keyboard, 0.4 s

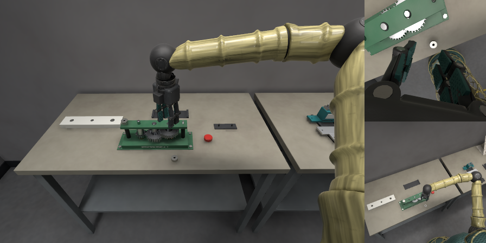R -55 433 531, 0 100 0, 76 0 -65, 44. Base. Head -14 40. Camera 647, 0 65 76, 100 0 0

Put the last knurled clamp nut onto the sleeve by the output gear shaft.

> a1 B -32 1 -2.7
